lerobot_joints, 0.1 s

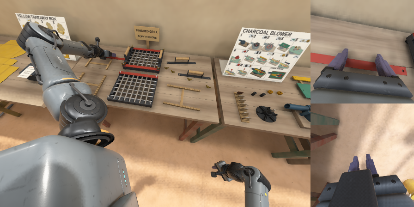R joints 58 10 -79 42 -68 -24 114, 554 -129 575, 0 0 -100, 0 -100 0, 24. L joints 52 114 -113 68 8 5 -51, 125 973 839, 42 64 -64, 83 -55 0, 80. Torso joints 293. Base. Head 68 60. Camera 185 62 1410, 19 46 -87, 93 -37 0
{"right_j1.pos": 58.2, "right_j2.pos": 10.2, "right_j3.pos": -78.7, "right_j4.pos": 42.0, "right_j5.pos": -68.5, "right_j6.pos": -24.0, "right_j7.pos": 114.0, "right_grip.pos": 25, "left_j1.pos": 52.1, "left_j2.pos": 113.8, "left_j3.pos": -113.4, "left_j4.pos": 67.9, "left_j5.pos": 8.1, "left_j6.pos": 4.9, "left_j7.pos": -50.7, "left_grip.pos": 86, "t1.pos": 293.3, "forward.pos": 0.0, "left.pos": 0.0, "turn_left.pos": 0.0, "pan.pos": 68.0, "tilt.pos": 60.1}

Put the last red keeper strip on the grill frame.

{"right_j1.pos": 58.2, "right_j2.pos": 10.3, "right_j3.pos": -78.7, "right_j4.pos": 42.1, "right_j5.pos": -68.5, "right_j6.pos": -24.0, "right_j7.pos": 114.0, "right_grip.pos": 25, "left_j1.pos": 51.9, "left_j2.pos": 114.6, "left_j3.pos": -114.0, "left_j4.pos": 69.4, "left_j5.pos": 9.7, "left_j6.pos": 5.1, "left_j7.pos": -51.6, "left_grip.pos": 86, "t1.pos": 293.2, "forward.pos": 0.0, "left.pos": 0.0, "turn_left.pos": 0.0, "pan.pos": 68.0, "tilt.pos": 60.1}
